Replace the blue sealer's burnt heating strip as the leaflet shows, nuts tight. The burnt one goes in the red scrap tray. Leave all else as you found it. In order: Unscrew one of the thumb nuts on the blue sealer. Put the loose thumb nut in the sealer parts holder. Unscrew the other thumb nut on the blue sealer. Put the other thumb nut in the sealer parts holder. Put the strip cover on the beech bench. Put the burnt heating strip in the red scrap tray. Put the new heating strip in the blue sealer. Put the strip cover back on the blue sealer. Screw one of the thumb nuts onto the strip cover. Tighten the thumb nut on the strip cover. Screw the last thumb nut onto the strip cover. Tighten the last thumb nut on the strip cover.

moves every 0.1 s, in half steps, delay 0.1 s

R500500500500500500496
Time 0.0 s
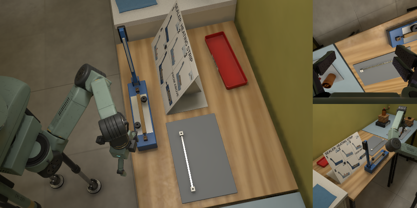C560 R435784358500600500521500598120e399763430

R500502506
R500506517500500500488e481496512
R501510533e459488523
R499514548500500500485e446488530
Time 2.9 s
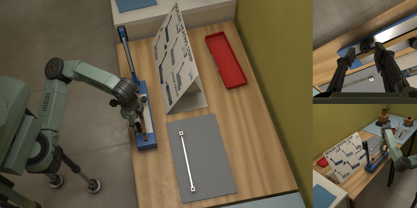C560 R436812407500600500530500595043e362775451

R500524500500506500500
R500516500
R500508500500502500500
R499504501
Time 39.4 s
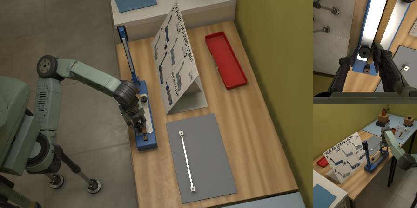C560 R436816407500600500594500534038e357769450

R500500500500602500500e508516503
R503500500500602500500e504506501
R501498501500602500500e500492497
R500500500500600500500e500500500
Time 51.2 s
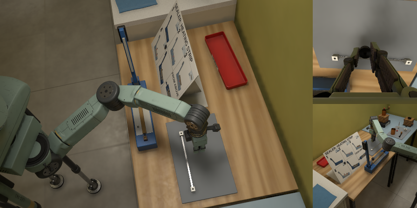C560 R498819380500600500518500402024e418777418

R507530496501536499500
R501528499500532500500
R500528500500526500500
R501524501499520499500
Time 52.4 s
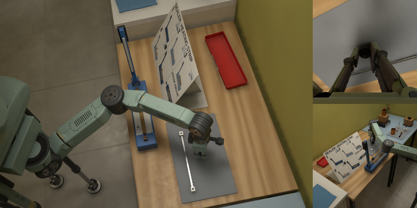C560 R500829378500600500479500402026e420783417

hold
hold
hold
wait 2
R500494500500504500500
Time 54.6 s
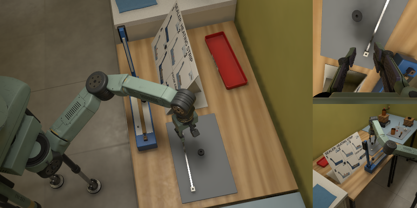C560 R486812393501600500411501455040e407774429

R467488538501530501500
R466488536500532503500e464486524
R464490535500532503500e457476522
R464490535500532500500e459484523
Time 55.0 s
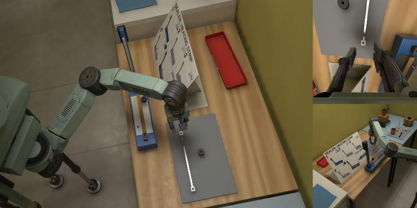C560 R479810401500600500403500477040e400773435

R466494533500532500500e460500525
R466494539500534500500
R466496539500536500500
R466496536501538501500e464502521
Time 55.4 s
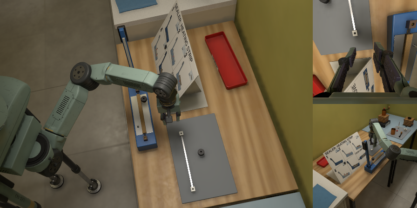C560 R471808409501600500400501501040e391771440

R467500535500540503500e462488515
R467502535499540501500e459486515
R467502535500538500500
R466500536500538500500
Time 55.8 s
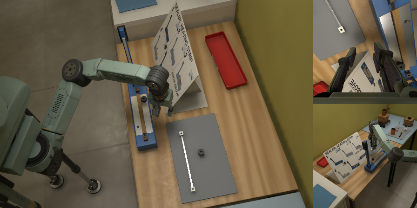C560 R464808416500600500405501530040e383770444

R466502536500538500500
R466502539501536501500e460500514
R466500539501536501500e457484508
R464498538500538500500e457488508
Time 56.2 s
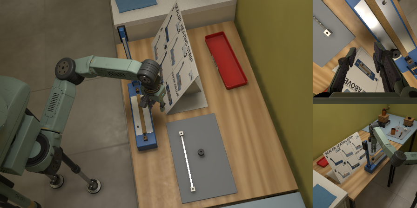C560 R457808424500600500416500555040e374772448

R466502536500538500500
R467504535500540500500e463508511
R470504532499540501500e462488504
R471504528500538503500
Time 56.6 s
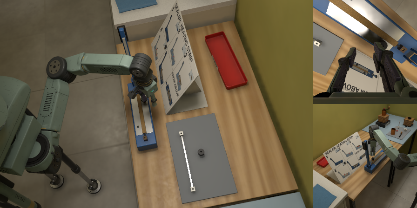C560 R450809432501600500435501576040e365772450

R471504528501538501500
R476506524500540500500
R481504521500540500500
R487506515500540500500
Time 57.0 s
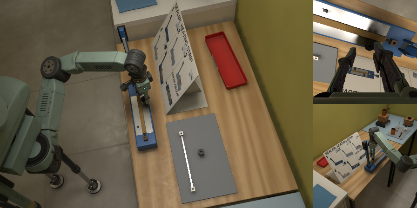C560 R444810437500600500460500592040e359772451

R490508510500538500500
R496514504500536500500
R499520501500532500500
R501524499501526501500
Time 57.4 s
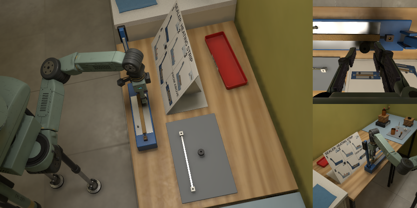C560 R443812439500600500486500599040e357776452

R501524499500520500500
R500518497500514500500
R499512499500508500500
hold
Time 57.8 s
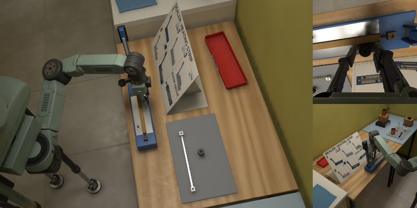C560 R443816439500600500500500600040e357780453

hold
hold
R499500501500500500490
R497500503500500500460
hold
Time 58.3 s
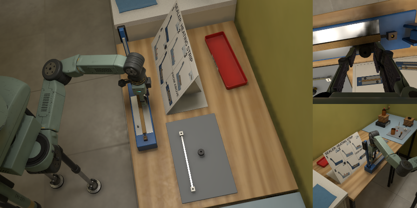C560 R443817439500600500500500600039e357780453

hold
hold
hold
hold
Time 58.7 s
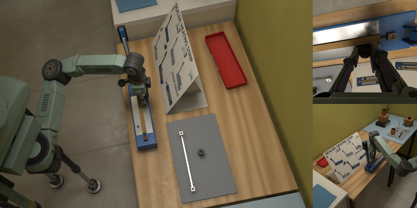C560 R442817439500600500501500600024e356780453

hold
hold
R501500501500482500500
R501500501500464500500
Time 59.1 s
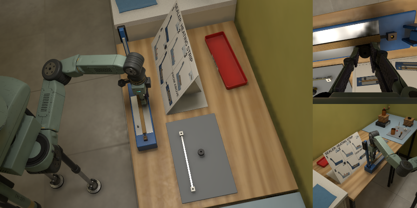C560 R442817439500600500499500600024e356780453

R500500503500442500500
R500500503500424500500
R500500503500408500500e493470493
R500500503500400500500
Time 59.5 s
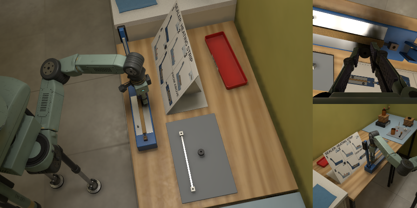C560 R442817439500600500456500590024e356778453

R500502503500396500500
R500502503500396500500
R500502503500398500500
R500502503500396500500
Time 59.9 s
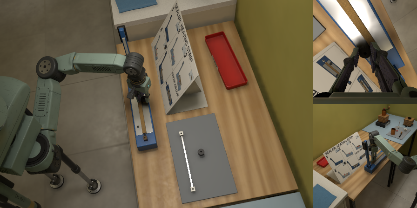C560 R442817439500600500407500536024e354772451

R500502503500394500500
R500502503500394500500
R500502503500396500500e500492497
R500502503500396500500
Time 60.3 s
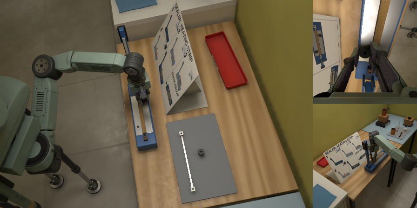C560 R442817439500600500408500462024e353766449

R500502503500396500500e501504501
R500502503500394500500e501504501
R500502503500398500500e500500500
R500502503500396500500e501502501
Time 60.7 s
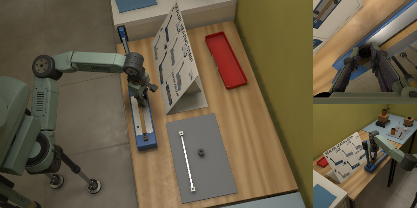C560 R442817439500600500459500409024e353766449

R501502501500396500500
R501502501500396500500e501506501
R501502501500396500500e501506501
R501502501500396500500e499498499
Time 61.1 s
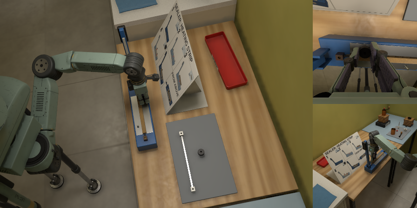C560 R442817438500600500532500405024e353766449

R501502501500396500500e499502501
R501502501500396500500
R501502501500398500500e500508503
R501502501500396500500
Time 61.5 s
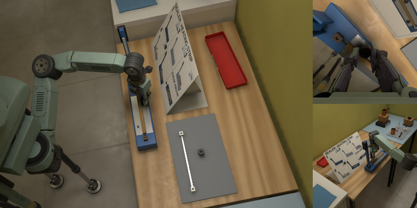C560 R442817438500600500588500452024e353765449

R501502501500396500500e499496499
R501502501501396499500e500506503
R501502501501394499500
R501502501500394500500e500508503
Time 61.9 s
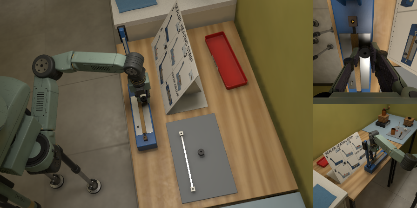C560 R442817439500600500597500524024e353766449

R501504501500402500500e500508503
R501502501500414500500
R501504501500434500500e499494499
R501504501501452499500e501516507
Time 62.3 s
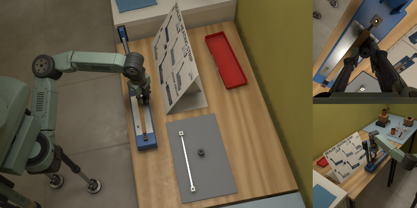C560 R442817439500600500561500579024e353765449

R501504501500474500500
R501504501500488500500
hold
hold
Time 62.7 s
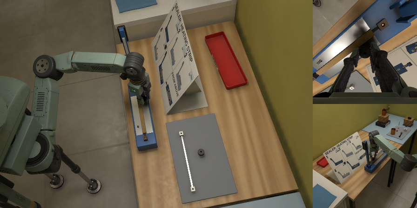C560 R442817439500600500547500588024e353767450

R501504501500500500514
R501502501500500500506
R500502503
hold
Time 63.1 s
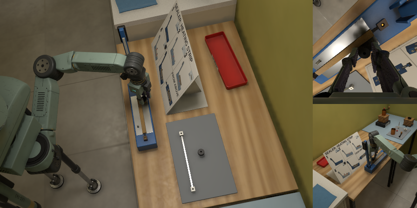C560 R443817439500600500547500588030e353767450

R500498500501500499508
hold
R500500500500500500500
hold
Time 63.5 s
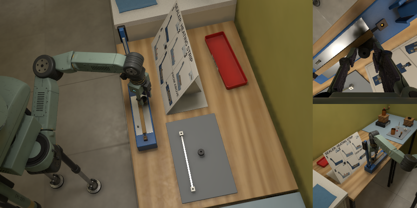C560 R443817439500600500547500588038e353767450

hold
hold
R500500500500518500500
R500500500500536500500
R501500499500558500500e506524509
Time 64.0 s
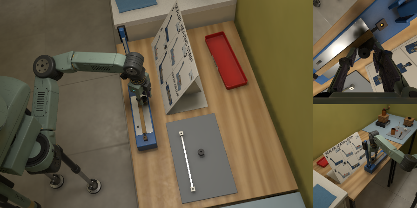C560 R442817439500600500551500586038e353767450

R501500499500574500500
R500500500500590500500
R499500501500598500500
R500500500500600500500
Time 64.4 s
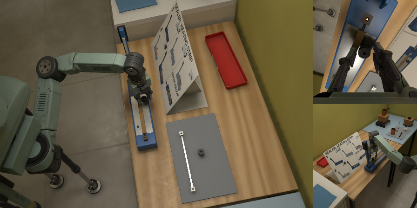C560 R443817439500600500587500549038e354772451

R500500500500600500500e499496499
R500500500500602500500
R500500500501604499500e501504501
R500502500500602500500e499496499
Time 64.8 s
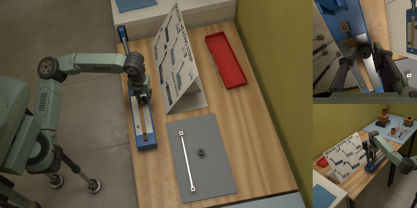C560 R442817439500600500597500477038e355774452

R500500500500602500500
R500498500500604500500e501506501
R500500500500602500500e499492499
R500500500500604500500
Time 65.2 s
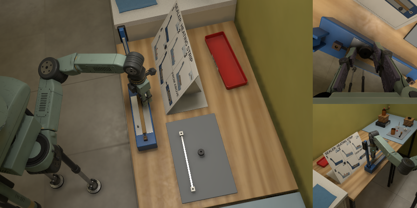C560 R442817439500600500556500417038e355775452

R500500500501602499500e501506501
R500502500500602500500e497492497
R500500500500604500500
R500498500500602500500e501506501
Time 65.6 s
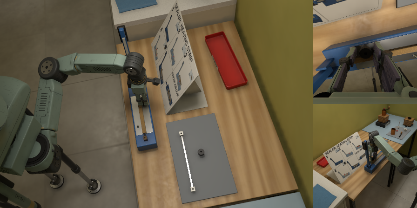C560 R442817439500600500483500401038e355774452

R500500500500604500500e499496499
R500502500500604500500
R500500500500602500500
R503502500500604500500e500498500
